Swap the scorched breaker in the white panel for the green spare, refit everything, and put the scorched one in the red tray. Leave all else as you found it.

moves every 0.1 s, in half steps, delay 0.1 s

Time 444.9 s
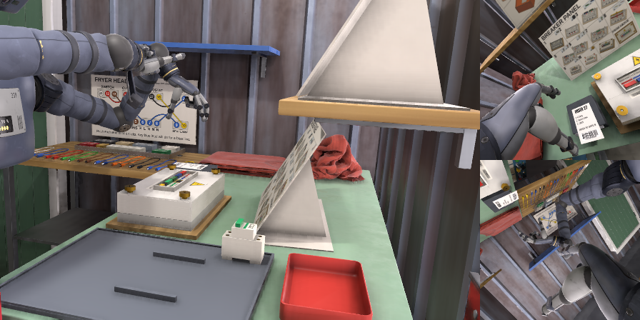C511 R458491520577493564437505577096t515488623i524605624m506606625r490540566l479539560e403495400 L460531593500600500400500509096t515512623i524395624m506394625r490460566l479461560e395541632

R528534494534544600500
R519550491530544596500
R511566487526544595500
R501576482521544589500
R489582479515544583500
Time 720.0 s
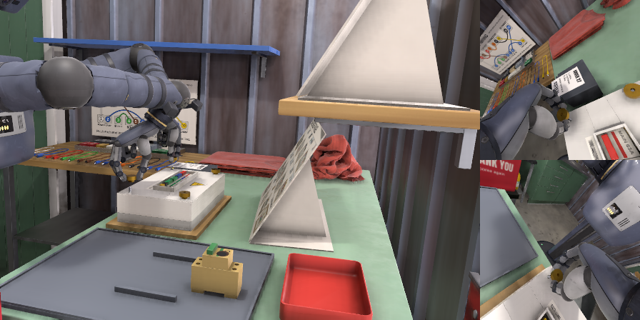C511 R439560499500600500404500473020t515528624i524563625m507562626r490542558l478541552e425504442 L454561565500600500493500400019t516471624i524436625m506437625r490458557l479458552e419486606

hold
hold
hold
hold
hold
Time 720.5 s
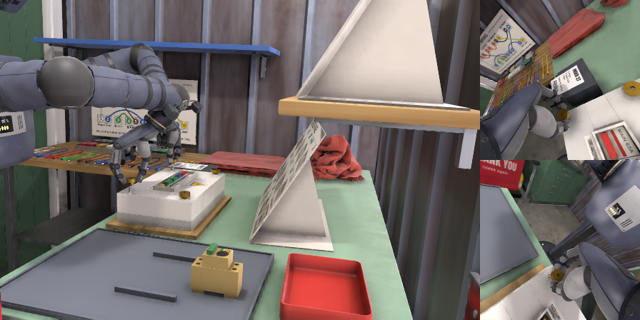C511 R439561499500600500404500473020t515528624i524563625m507562626r490542558l478541552e425505442 L454561565500600500493500400020t515471625i524436625m506437625r490458557l479458552e419486606

hold
R500500500
L498498500
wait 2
R498502496 L500502498
R498504492 L498504496
R498504492 L498504498
R498504496 L498504498
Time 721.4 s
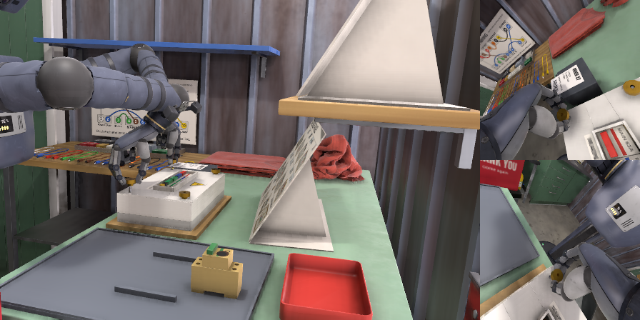C511 R439562498500600500404500473020t515528624i524563625m507562626r490542558l478541552e425505441 L453562564500600500492500400020t515471625i524436625m506437625r490458557l479458552e420487606

R498506500500506500500 L500506500500504500500
R500508500500514500500 L500508500500512500500
R500506500500528500500 L500508500500528500500
R500506500500540500500 L500506500500542500500
R498506500500548500500e492504464 L498506500500548500500
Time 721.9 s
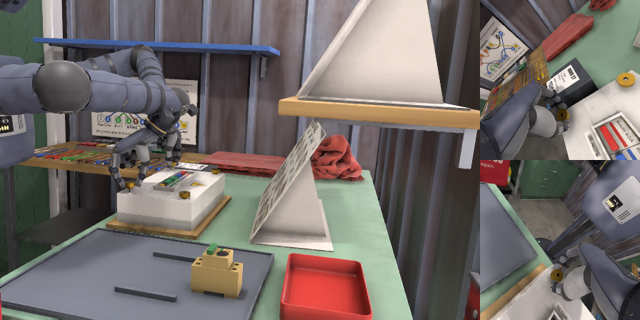C511 R438564498500600500400500492020t515528624i524563625m507562626r490542558l478541552e424507437 L453564564500600500474500403020t515471625i524436625m506437625r490458557l479458552e419487608

R498506500500550500500 L498506500498550500500
R500506500500550500500 L500506500498550500500e478498529
R500506500502548500500 L500506500500548500500
R500504498502544500500e488496463 L500504498500544498500
R500504498502536500500 L500502496500536498500
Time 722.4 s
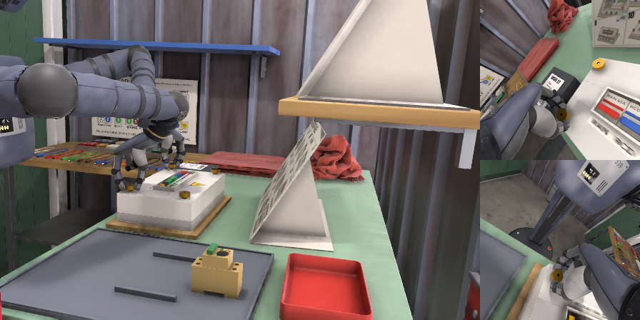C511 R438565498500600500407500536020t515528624i524563625m507562626r490542558l478541552e422508427 L453565565500600500435500424019t515471625i524436625m506437625r490458557l479458552e413488616

R500504500500522500500 L500502498500522500500
hold
hold
R500502500500546500500t502511498m499495498 L500502498498546500500t500490497i498506499e469526544
R500502500500592498500t503513497i500496499m499494497r500501499 L500502498498592500500t501488496i498507498m500506498
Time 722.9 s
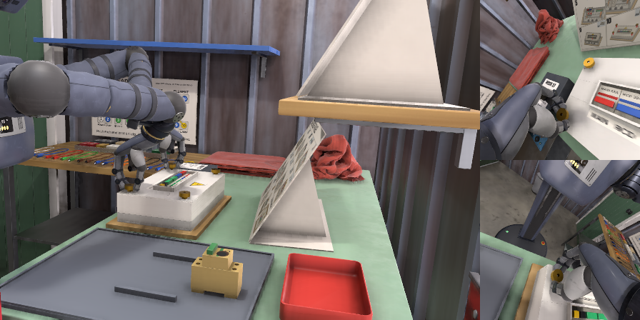C511 R439565498500600500417500556019t515528624i524563625m507562625r490542558l478541552e420507422 L454565565499600500420500440019t514470625i524436625m506436625r490458557l479458552e409490621

R500500498500610498500e453478415 L498502498498610500500r500499499l500500499e413564593
R500502498502608500500i499495499l500501499 L500502498500608498500
R500502500502600500500m500495498r499500499e455454443 L500502498498600498500
R500500500502590500500e462436466 L498502498498592500500
R500500500502578500500e470416494 L498502498498580500500i499505499
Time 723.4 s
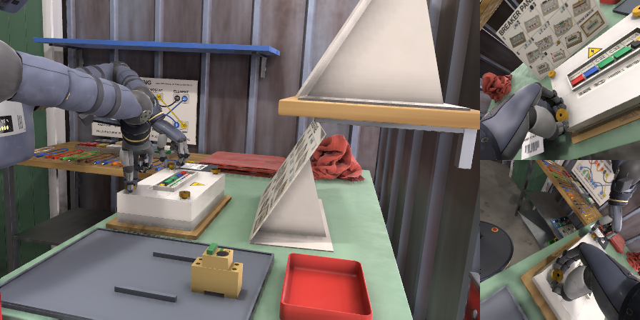C511 R439565498500600499496501600019t515528624i524563625m506561625r490543556l478542551e409497406 L454565565500600501404499529019t514470624i523437625m506436625r490457556l478458551e388502639

R498500500502558500500 L500502498498558500500
R498500500500540498500 L500500500498540500500
R500502500500532498500e490438527 L500500498498532500500
R500502502500530500500 L498502498498530500500
R498500502500530500500 L498502498500532500500
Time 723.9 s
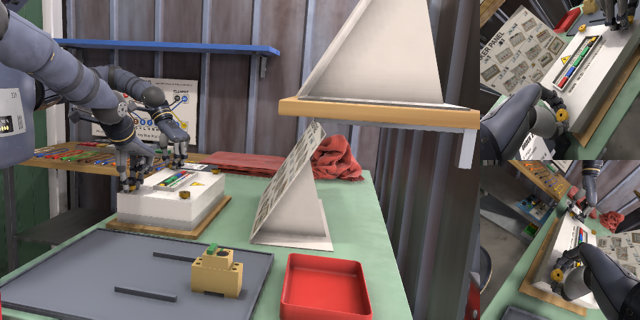C511 R439565498500600500536500593019t515528624i523562625m506561625r489543556l478542551e404479411 L454565565500600500423500564019t514471624i523437625m506437625r490457556l478458551e385504641

R500500502500532500500 L500502498500532502500
R498500500500532500500e486422569 L500500498500532502500e506510500
R496502500498532500500 L498500500500534500500
R498502500498534500500 L498502500500536500500
R498500500500538500500 L498502498500538500500
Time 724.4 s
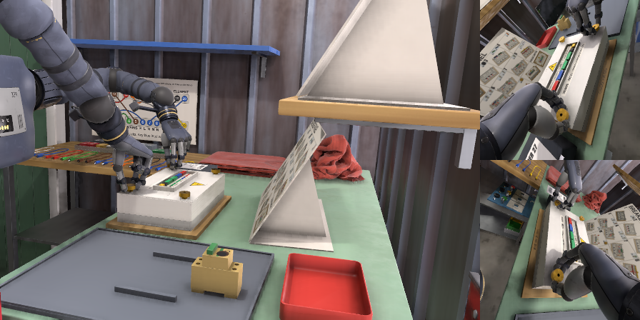C511 R439566498499600500562501579019t514528624i523562625m506562625r489543556l478542551e402467420 L454565565501600500447500585019t515471624i523437626m506437625r490457556l478458551e386506641

R500500500500538498500 L498500498500538502500
R500502502500538498500 L498500498500538502500
R500500502500542498500 L498500498500542500500
R500500502498566500500e524512529 L498502498500566500500
R500502502498592500500e534502564 L500502500500592502500
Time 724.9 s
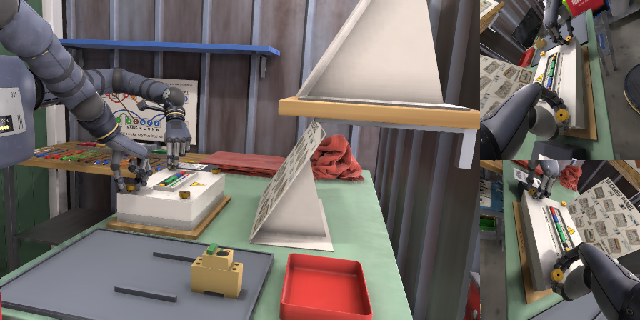C511 R439565498499600500589500546019t514529624i523563626m506562625r489543556l478542551e406474418 L454565564501600500486500599019t515471624i523437625m506437625r490457556l478458551e392506638

R500502502498608500500 L500502500500608502500
R502500500500612498500 L500502498500614500500e584496437
R502502500498614498500e544524592 L498502498500614500500
R502502500498614500500 L498500498500614502500
R502502500498614502500 L500502498502616502500e568498426
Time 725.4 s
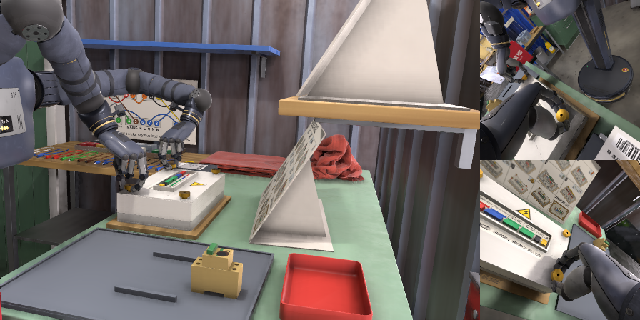C511 R439566497500600501586501449019t514528624i523562625m506561625r489543556l478542551e416478440 L453565564501600499577500564019t516472625i523437625m506438625r490457556l478458551e412506623

R500502500498608500500t503510498m500496499 L500502498502608502500t499489497i500503499m500504498
Rt501504500i500499500m500499500 Lt499496499i500501499m500501499
R500500500498498500500t500499500i500501500m500501500 L500500498502498500500t499501500i500499500m500499500
R500500500498444500500t500498500i500502500m500502500e490486473 L500500498502444500500t499502500i499498500m500498500e476498529
R500500500498410500500t500497500i500504500m500504500 L500500500502410500500t499503500i499497500m500497500
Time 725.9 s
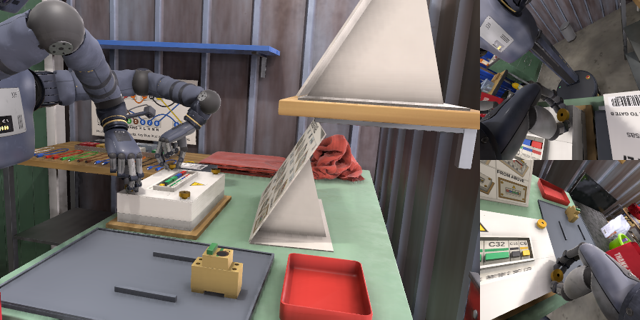C511 R439566497500600500567500426022t514527624i524564626m506563625r489543556l478542551e418480446 L453566564500600500592500539023t516474625i523435625m506437625r490457556l478458551e417506617

R500500500500394500500t500496500i500504500m500505500e478484425 L500500502502396500500t500504500i500496500m500495500e442500566
R498498500500392500500t500495500i500507500m500508500r500499504l500500502 L498500502500392500500t500505500i500494500m500493500r500502504l500501503
R498498500500392500500t501498500i500505500m500506500l501498505e468496404 L498498502500392500500i501495500r500501503
R498498500500392500500r500498507l501497505 L498498502500392500500t499501500r500503504l501503504
R500498500500394500500l501498505e460510406 L500498502500392498500r500501505l501501504e423496555
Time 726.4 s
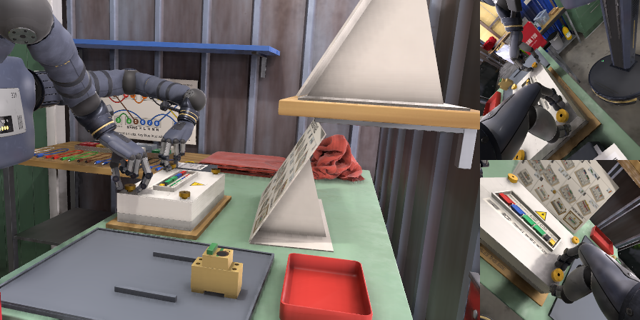C511 R439566498499600499599501514034t515522624i524571626m506571625r490541561l478540555e411478423 L453566564500600501520499598035t516479625i523429625m506429625r490459560l478460554e400507633

R500500498502398500500r500501503l500500503e459502424 L500500500500396498500l500500503
R502498498502416498500r500500502l500500502 L500498500498416498500r500500504l500500503
R502498500502440498500r500500502l500500502 L498498500498440498500
R502500500500454500500r500499502e486478501 L500498500500454500500r500500502l500500502
R502500500500458502500l501500501e487462519 L502500500500458500500
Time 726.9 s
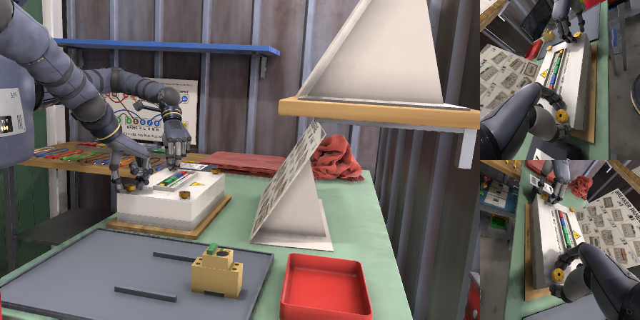C511 R438566498500600499564501577034t515523624i524571626m506571625r490541566l478539559e404476413 L453565564500600500449500586034t515478625i524429625m506429625r490460565l478461559e387506641

R502498500500458500500e491472515 L500500500500458500500
R502498500502458498500e501516486 L498500500500456500500
R502500500500458500500e511562455 L500500500500456500500
R502502498500458500500e515590447 L500500498502458500500
R500502498500456500500e513596453 L500500498502458500500e502512500
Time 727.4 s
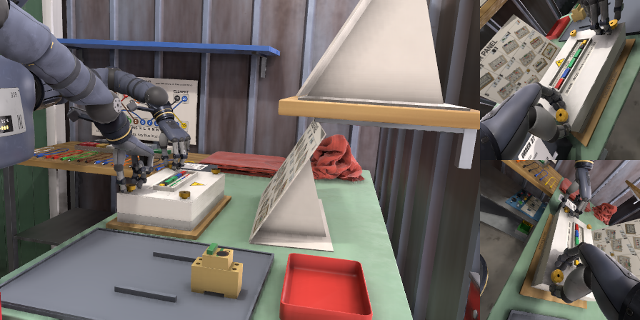C511 R439565498500600500534500594034t515523624i524571626m506571625r490541566l479539559e405483408 L453566564500600500423500563034t515478625i524429625m506429625r490460566l478461559e385505642

R500500498500456500500e512594465 L500500500500456500500
R500500500500442500500e517608477 L500500502500442500500
R500500500500426500500e526612500 L500500500500426500500
R502502498500414500500 L500500498500414500500
R502502500500402500500 L502500498500402500500
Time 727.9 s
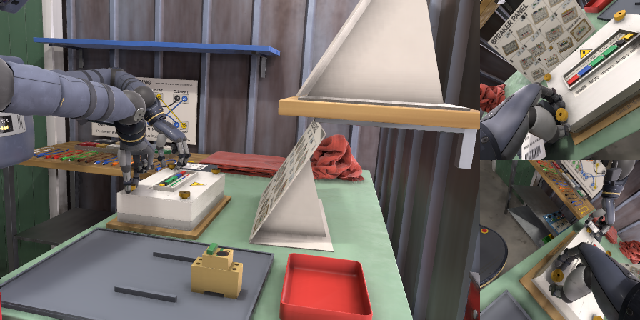C511 R439565497500600500476500597034t515523624i524571626m506571625r490541566l479539559e411509406 L453565564500600500401500510034t515478625i524429625m506429625r490460566l478461559e391505639

R500500502500394500500 L502500500502394500500
R500500502498392500500e547514583 L500500500502392502500e596476426
R500502500498392498500 L500500500502392502500
R500500500498392498500e538486594 L498500500502392502500e577482419
R500500502498392500500t500505500i500494500m500495500 L498502498502392502500t500494500i500505500m500505500e565460414
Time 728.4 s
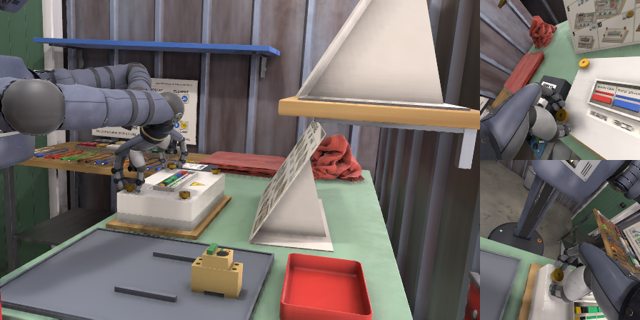C511 R439566498500600501406499535034t515523624i524571626m506571625r490541566l479539559e422513427 L454565564500600499436500423034t515478625i524429625m506429625r490460566l478461559e413501621

R500500502498392498500e523482589 L498500500502392502500e551444413
R500500500498408498500i500494500e514476569 L498498500502408502500t500494500i500505500m500505500e534456432
R500498498496450498500t500504500i500495500m500495500 L498498498502448502500t500495500i500505500m500505500
R500500500496484498500t500504500 L498498500t500496500i500505500m500505500
Rt500501500m501500500 Lt500497499i500501500m500501500
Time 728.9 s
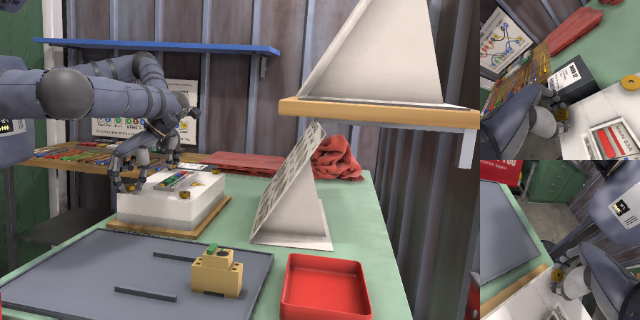C511 R439565498499600500403499474021t515528625i524564626m506564625r490541566l479539559e425510441 L453565564500600500493500400021t515472625i524435626m506436626r490460566l478461559e421493607

R500500500t500505499i500497499m500500499r500500499l500500499 Lt501492498i499502499m500502499r500500498l501500498
R500500500500518498500t500509497i499495498m500497498r500500497l500500497 L500500500500516500500t501487496i499504498m500503498r500500497
R500502500500558498500t501513496i499493497m500495498e492500460 L500500500498558500500t501485495i499506498m499505497l501500497
R500500500500594500500t501510497i499494498m500496499r500500497l501501497 L500500500498594500500t501484495i499508498m499507497r500500497e461490552
R500500500500608500500t502511497i499493498m500495498r500500497l501501498 L500498500500608500500r500500497l501500498
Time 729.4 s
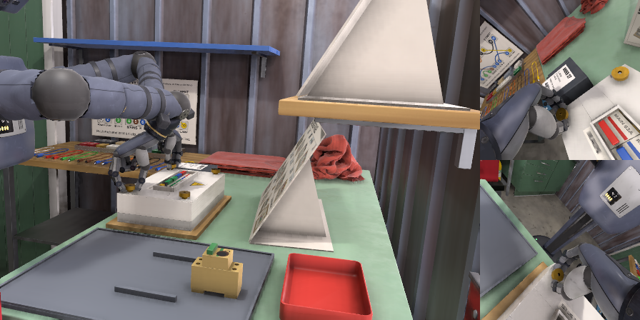C511 R439566498500600500401500511019t514529624i524563625m507564625r490541563l479540556e424510433 L453566564500600500456499410019t515469624i523435625m506436624r490460563l479460557e417492613

R500500500502612500500t502512497m499494498l501501498e468502406 L500498500500610500500l500500498e437504578
R500500500502612500500t502513497i498492498r500500497l500500498 L500500500500612500500r500500497l500500498
R500498500502610500500l500500498e455484411 L500498500498610498500e413528583
R500500500502608500500t502514496m500494498r500501497l500500498 L500498498498608498500i499508498r500499497l500499498
R500500500502604500500t502515496r500501497l500501498e452460433 L500500498498604500500
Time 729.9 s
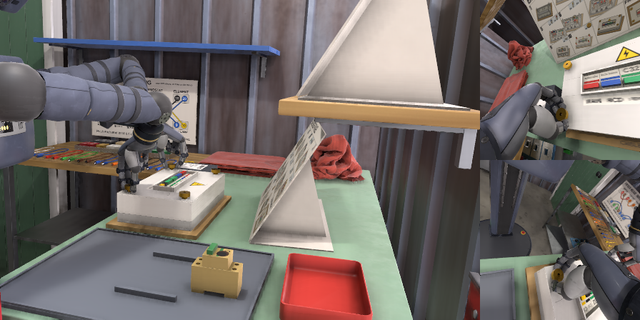C511 R439566498500600499457501590019t515529624i524562625m506564624r490541559l478540553e413507410 L453566565500600500401500489018t514470624i523436625m505437624r491460559l479460554e397497634

R500498500502592500500l500501498e459442456 L500500498500594500500
R502500500502584500500e469426482 L500500498500584500500r499499498l500499498
R502500500502576500500r500501499l500501499 L500500496498576500500
R500498500502564500500 L500500496498564498500
R500498500500554500500 L500500498498556498500r500498499e490516507
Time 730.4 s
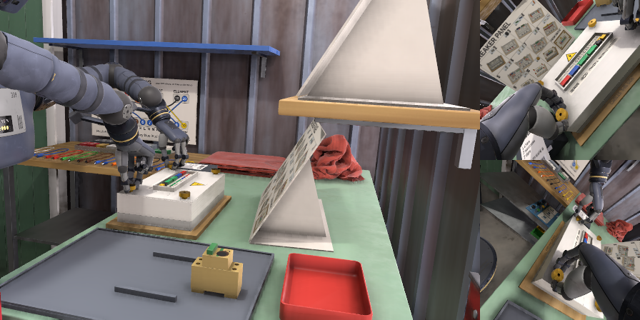C511 R439566498500600500529500596018t515529624i523562625m506564624r490542556l478542551e405489405 L453566565500600500419500559018t514470624i523436625m505437624r490458556l478459551e385503641

R500500498500552500500 L500498496500552500500e502522502
R500500498500552500500e497470516 L500498496500552500500
R500500498500556500500 L500500496500558500500m501505499
R500500498502562500500 L500498496500562500500
R500500498502566500500 L500498496500564500500
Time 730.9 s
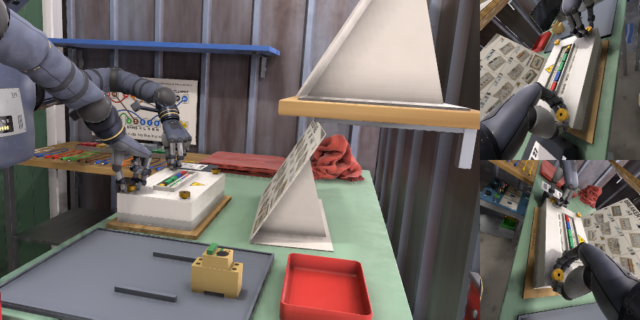C511 R439566498500600500571500570018t514530624i524563625m506564625r490542556l478542551e405482409 L454566565501600500458500591019t514471624i523437625m506438625r490457556l478459551e388506640

R500500500500578500500e528510534 L498500496500576502500
R500500500500594500500 L498500496500596502500
R502500500500606500500e545492587 L498500496500608502500
R502500500500612500500 L498500496500612500500
R500500500500612500500e538494608 L498500498500614500500
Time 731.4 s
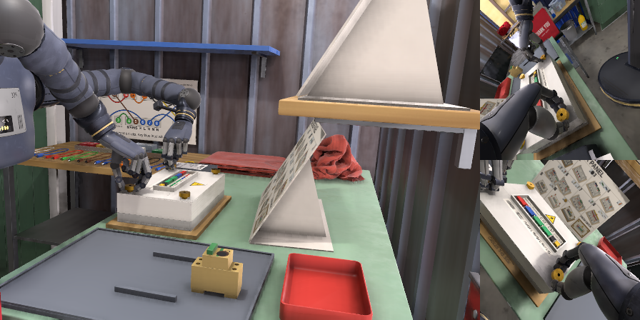C511 R439566498500600501600500492018t514530624i524562625m506564625r490542556l478542551e415483426 L454566565501600500540500592018t515471624i523437625m506438625r490457556l478459551e404506631

R500500500500612500500 L498500498502614502500
R500500498498612502500e525512591 L498500498502612502500e570494426
R500500498498612502500t504514496r500501499 L498500498502612502500
R500500500498574502500t502507498i499496499m500497499 L498500498504576502500t500492498i500503499m500502499
R498500500500516502500t499500500i500501500m500501500r500499500 L498500498504516502500t500501500i500499500m500499500
